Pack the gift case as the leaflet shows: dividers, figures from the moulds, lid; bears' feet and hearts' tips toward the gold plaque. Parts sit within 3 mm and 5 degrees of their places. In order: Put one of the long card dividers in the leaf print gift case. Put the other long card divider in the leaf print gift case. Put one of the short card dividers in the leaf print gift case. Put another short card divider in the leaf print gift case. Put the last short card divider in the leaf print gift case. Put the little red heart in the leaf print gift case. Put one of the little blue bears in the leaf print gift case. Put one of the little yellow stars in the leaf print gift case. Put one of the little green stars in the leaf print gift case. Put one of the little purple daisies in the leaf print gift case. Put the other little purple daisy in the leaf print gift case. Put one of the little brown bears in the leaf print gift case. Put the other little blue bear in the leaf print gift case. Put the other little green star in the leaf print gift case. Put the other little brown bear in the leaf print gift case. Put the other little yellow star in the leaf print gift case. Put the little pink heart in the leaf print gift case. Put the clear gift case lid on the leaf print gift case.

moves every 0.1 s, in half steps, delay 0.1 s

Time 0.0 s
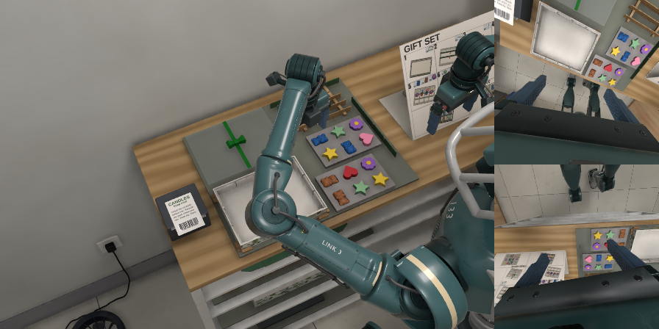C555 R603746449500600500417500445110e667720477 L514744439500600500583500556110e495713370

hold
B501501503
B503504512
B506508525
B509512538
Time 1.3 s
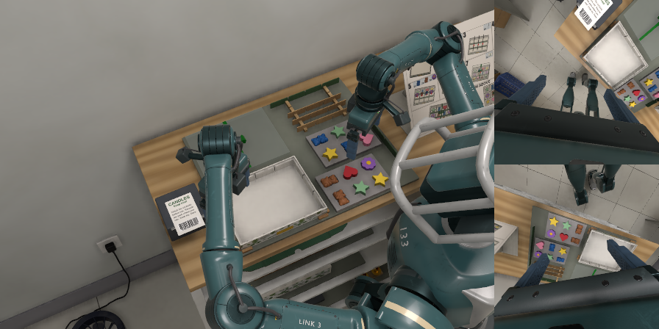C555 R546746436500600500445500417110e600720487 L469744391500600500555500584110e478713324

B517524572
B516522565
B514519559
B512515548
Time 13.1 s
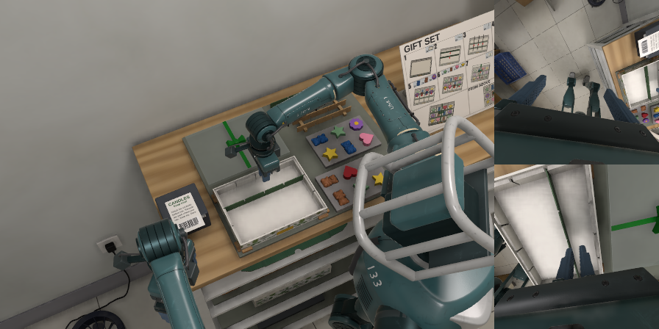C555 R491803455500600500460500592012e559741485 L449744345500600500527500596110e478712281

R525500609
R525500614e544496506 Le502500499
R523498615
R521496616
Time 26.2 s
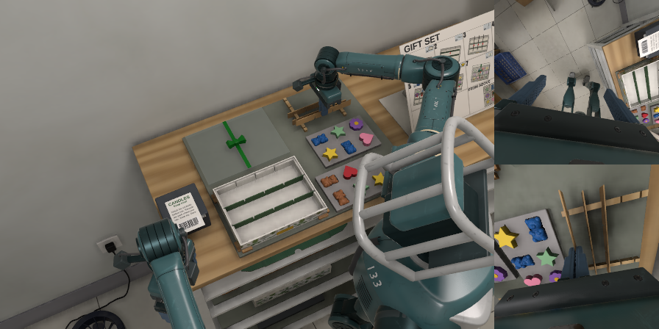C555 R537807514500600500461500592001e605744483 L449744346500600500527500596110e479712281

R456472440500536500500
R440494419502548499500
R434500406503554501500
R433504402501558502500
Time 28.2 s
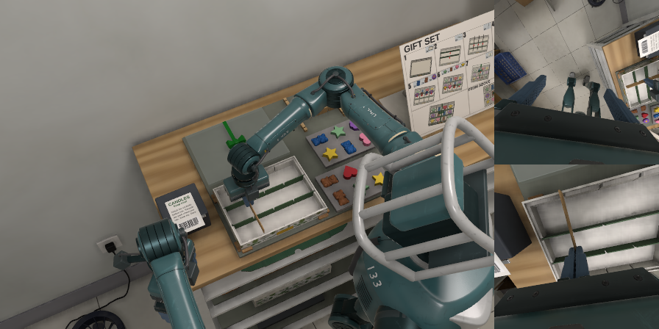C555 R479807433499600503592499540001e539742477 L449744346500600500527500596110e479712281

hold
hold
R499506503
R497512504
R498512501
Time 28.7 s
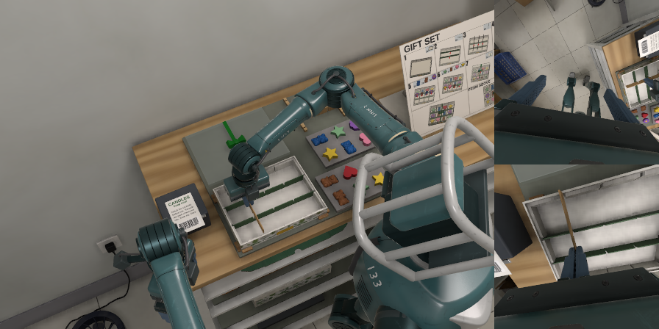C555 R479807434498600503592501540001e539742477 L449744346500600500527500596110e479712281

R498508496
R500506496496500497500
R502508499494500497500
R500512500
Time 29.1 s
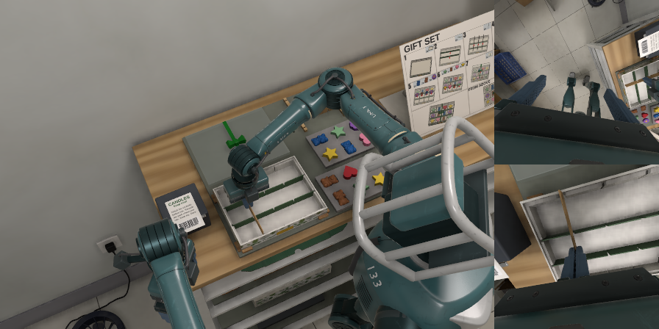C555 R478809433499600502592500540001e538743477 L449744345500600500527500596110e479712281

R498518501
R500522500
R501524502
R501522502
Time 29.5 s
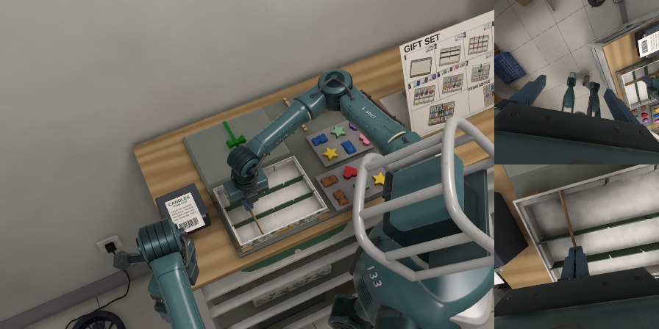C555 R478812433500600500592500540001e539745477 L449744346500600500527500596110e479712281

R500516500
R500508500
hold
hold
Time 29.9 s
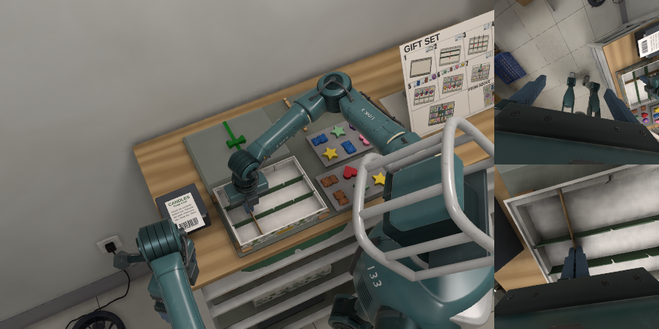C555 R478816434500600500592500540001e538746476 L449744346500600500527500596110e479712281

R500500500500500500514
R500500500500500500511
hold
hold
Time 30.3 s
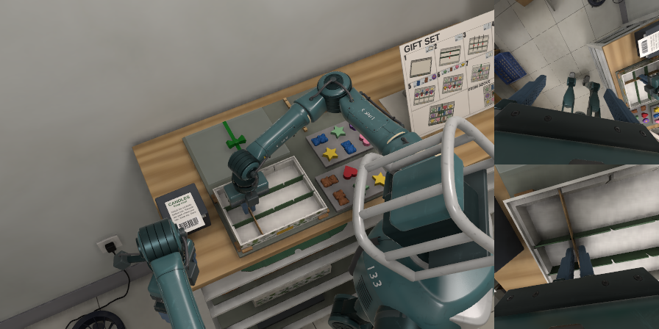C555 R478816434500600500592500540012e538746477 L449744346500600500527500596110e479712281

R500494500
R498484501
R500472500
R502462499
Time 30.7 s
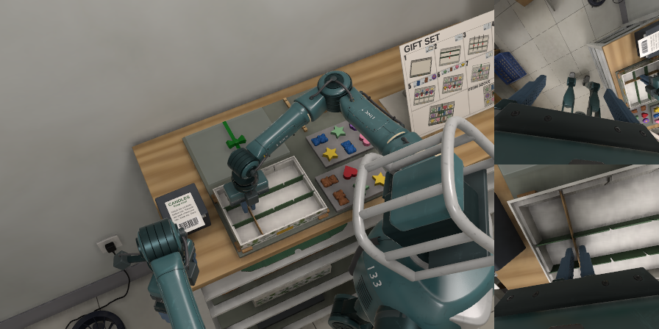C555 R478814434500600500592500540012e539746477 L449744346500600500527500596110e479712281

R507454505500496500500
R509452518500490500500
R520462537499480498500
R532480560499464498500e555486527
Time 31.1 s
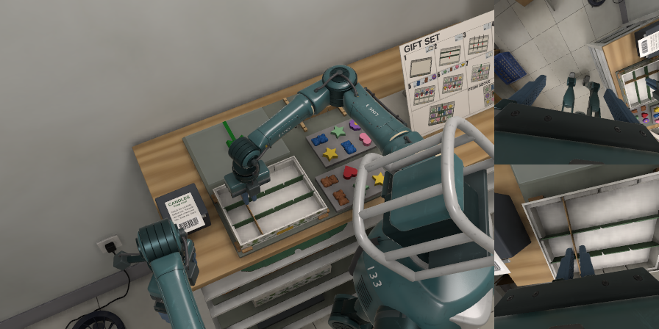C555 R480805436499600500589500545012e541742478 L449744346500600500527500596110e479712281

R543494579500452500500
R547502588500446500500
R551504591500444500500
R555502593500442500500
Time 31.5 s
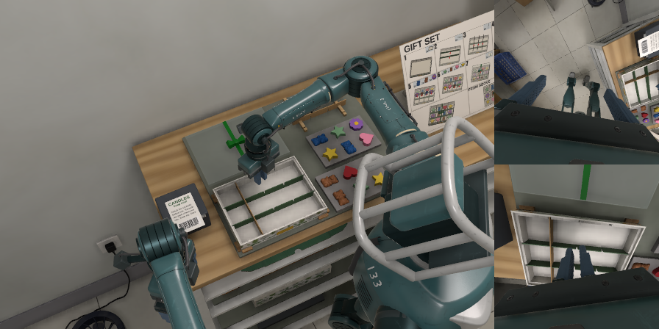C555 R489803452500600500569500572012e554741484 L449744346500600500527500596110e479712281

R555498593502444499500
R552494592502444499500
R551494595500442500500
R551496595500442500500
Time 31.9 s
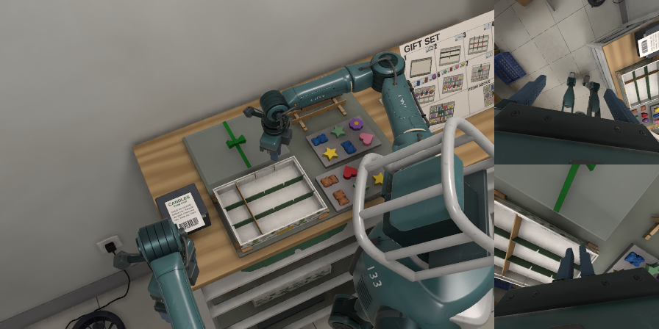C555 R500803472500600500535500594012e572742487 L449744346500600500527500596110e479712281

R555500598500442500500
R558500598502442499500
R559500597502442499500
R555500598500442500500
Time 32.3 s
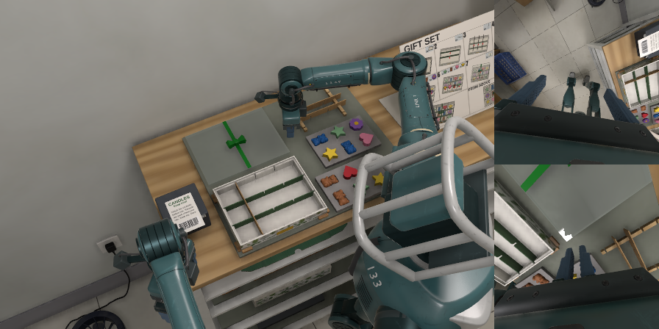C555 R512802492500600500494500600012e585743487 L449744346500600500527500596110e479712281

R551502595500450500500
R548504590500462500500
R541508576502476499500
R528510553502488499500
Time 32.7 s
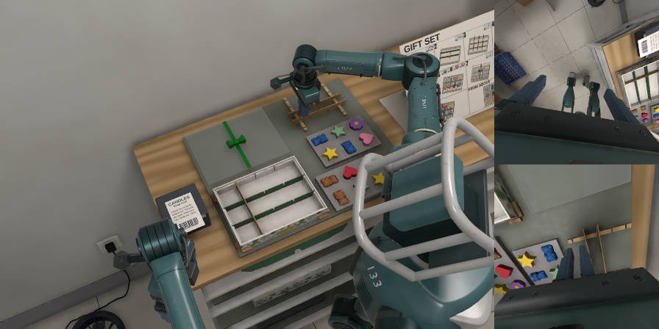C555 R523803512500600499463501593012e593743486 L449744346500600500527500596110e479712281

R516508530
hold
hold
hold
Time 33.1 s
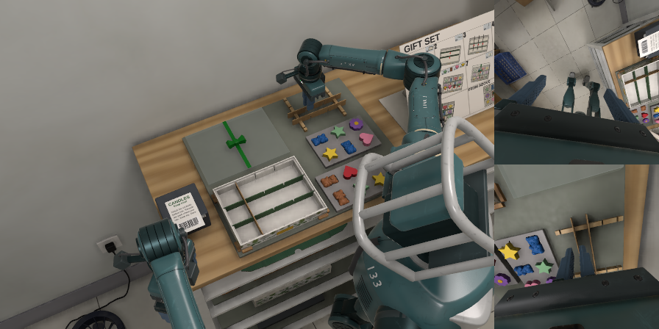C555 R526804517500600500460500592012e594743486 L449744346500600500527500596110e479712281

R500500500
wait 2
R509510504
R520520512
R535536518
R542546518
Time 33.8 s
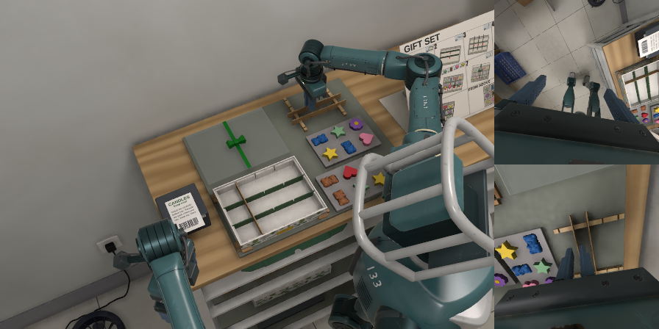C555 R528806518500600500460500592012e595743486 L449744346500600500527500596110e479712281

R535548515
R522540511
R510526506
R504512503500500500488
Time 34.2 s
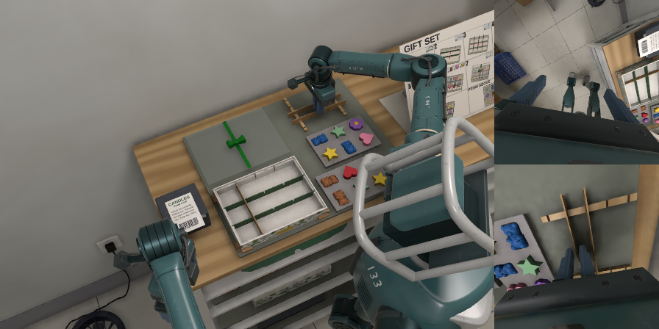C555 R535815521500600500460500592012e598744485 L449744346500600500527500596110e479712281

hold
R502500499
R500498500
R500496500
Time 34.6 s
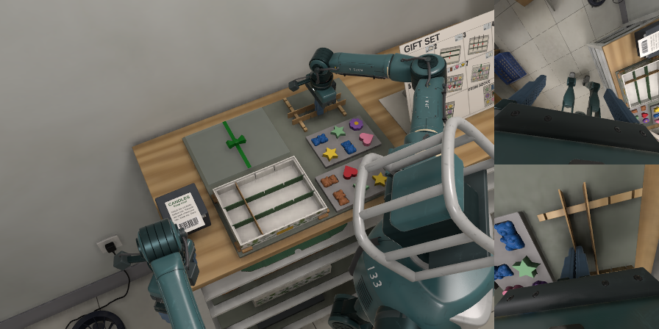C555 R535817522500600500460500592001e598744485 L449744345500600500527500596110e479712281

R500482500
R502466499
R500440496501502502500
R496426488501506502500
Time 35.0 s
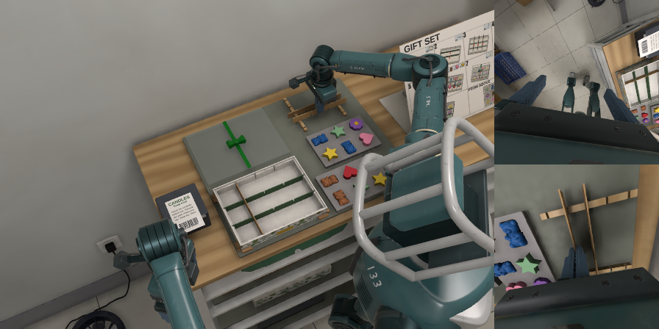C555 R535813522500600500460500592001e599743485 L449744346500600500527500596110e479712281

R484442470500518500500
R472472447500532500500
R457492421500546500500
R454502407500554500500
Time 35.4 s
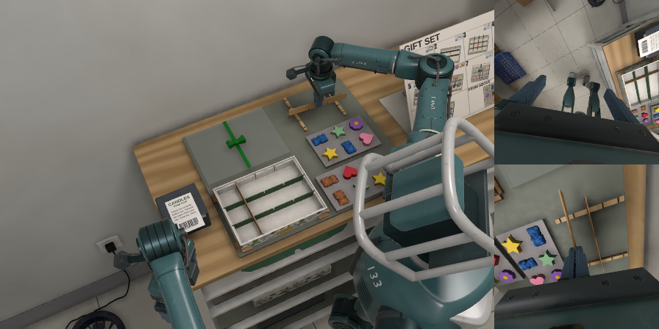C555 R532802515499600500472499596001e601743484 L449744346500600500527500596110e479712281

R450504400500558500500
R450502400500560500500
R451502401501560502500
R451502401501560502500
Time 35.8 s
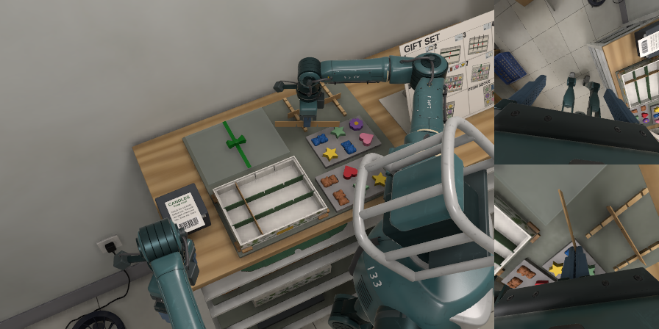C555 R522802495500600501512499599001e597743486 L449744346500600500527500596110e479712281

R448502403499562503500e444494510 Le500498500
R446504409499560503500
R447502406499560503500
R452506399498560501500
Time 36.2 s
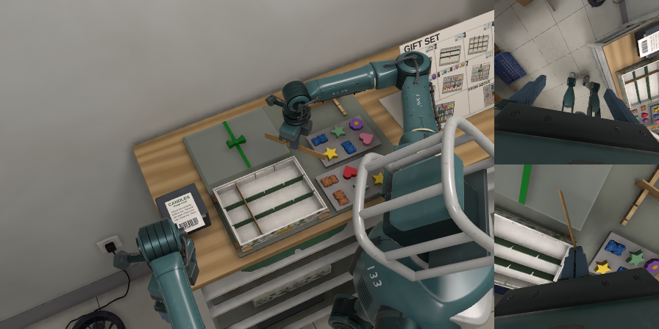C555 R511802475499600503552499585001e586742487 L449744346500600500527500596110e479712281

R452502399499560503500
R452502399501560502500
R452508403501550502500
R454516411499536503500e411500482
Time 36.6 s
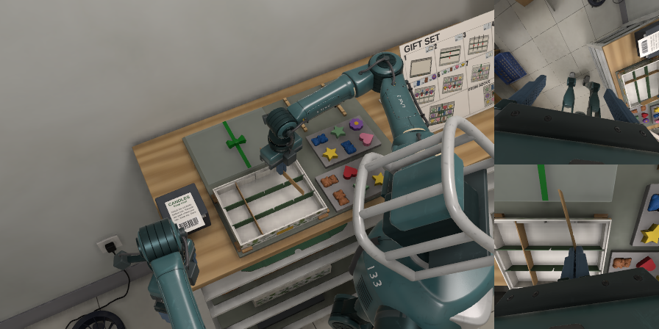C555 R501803454499600503583499556001e568742487 L449744346500600500527500596110e479712281

R464518433499522503500e431498482 Le498506501
R475516459
R488510482
hold
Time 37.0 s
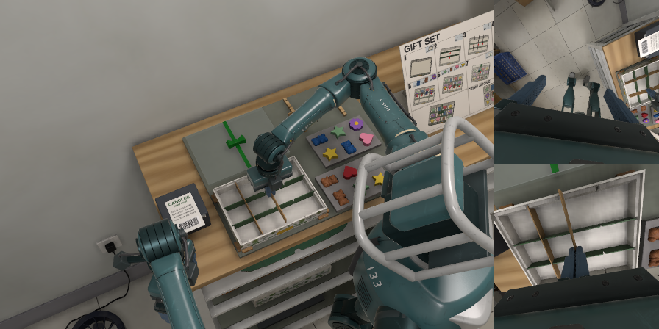C555 R493807440498600504592500540001e553742483 L449744345500600500527500596110e479713281

hold
hold
hold
R500506504
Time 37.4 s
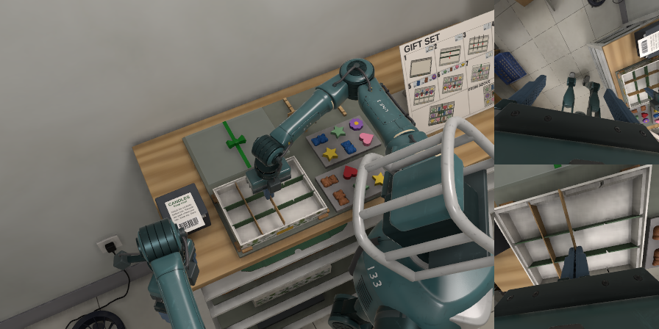C555 R493807439498600504592500540001e552742483 L449744346500600500527500596110e479713281

R499510507
hold
R501504502499500498500
R500506500496500497500
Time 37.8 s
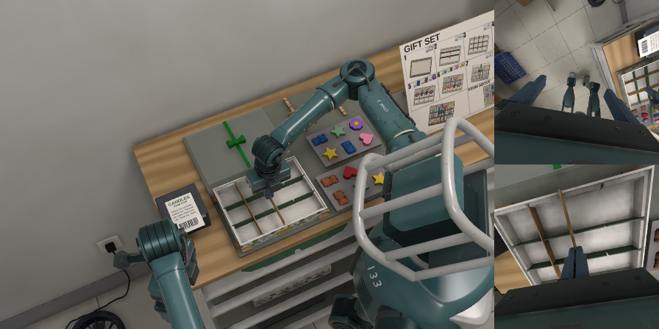C555 R493808440498600503591500540001e553743483 L449744346500600500527500596110e479713281

R500510500494500497500
R498514501495500498500
R498518501
R498524501
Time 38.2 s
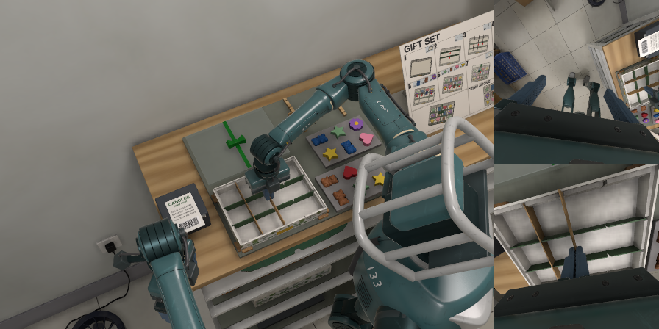C555 R493811440500600500592500540001e553744483 L449744346500600500527500596110e479713281

R498528501
R500522500
R500516500
R499508498
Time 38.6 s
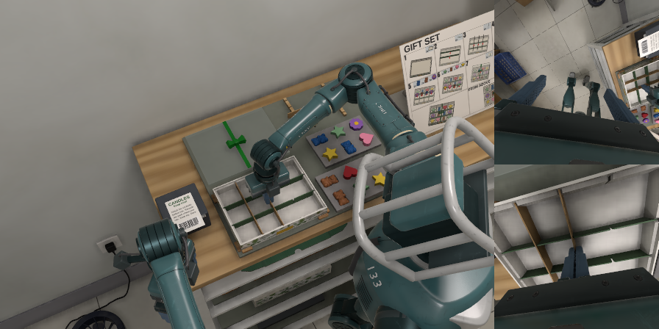C555 R493816440500600500591500540001e552746483 L449744346500600500527500596110e479713281

hold
hold
R500502500500500500515
R500502500500500500511
hold
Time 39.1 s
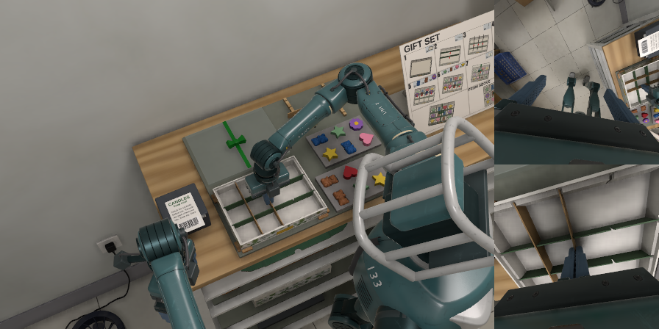C555 R492816440500600500591500540005e552746483 L449744346500600500527500596110e479713281

hold
R499494498
R499486498
R499472498
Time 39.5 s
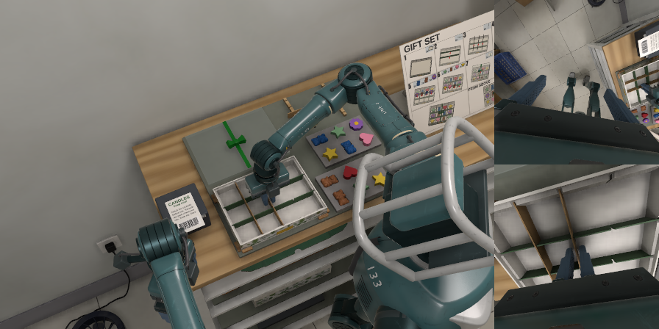C555 R492816440500600500591500540012e552746483 L449744346500600500527500596110e479713281

R500460500
R504450507500496500500
R508450519500488500500
R514460543500476500500
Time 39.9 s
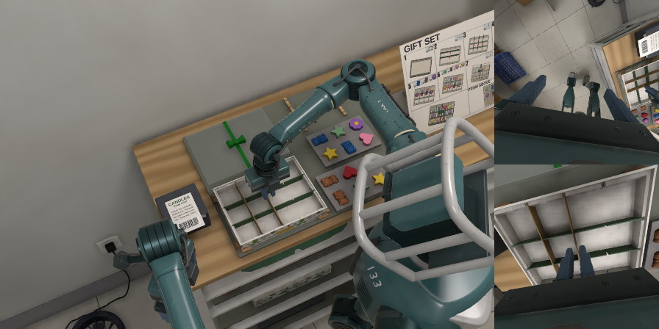C555 R493807441500600500591500542012e553744484 L449744346500600500527500596110e479713281

R521478573500458500500
R532494597500446500500
R537502607500440500500
R540502608502436499500e577498508
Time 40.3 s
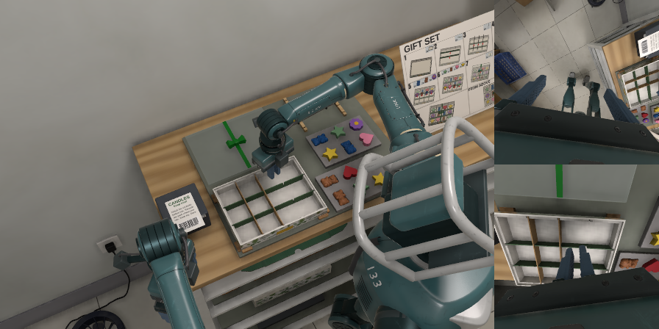C555 R498803457499600500573501568012e565742486 L449744346500600500527500596110e479713281

R543502604502434499500e568498504
R542502603500434500500e564500502
R543502604500436500500e556504499
R540498608500434500500e546502498
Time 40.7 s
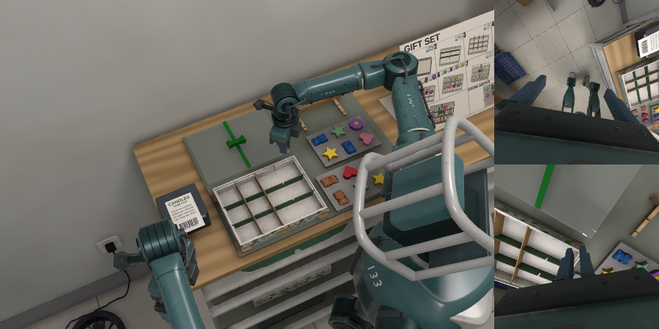C555 R507803479500600499535501594012e580742488 L449744345500600500527500596110e478712281

R536498608502434499500e535500497
R535498611502434499500
R535498611500434500500
R536500608500442500500
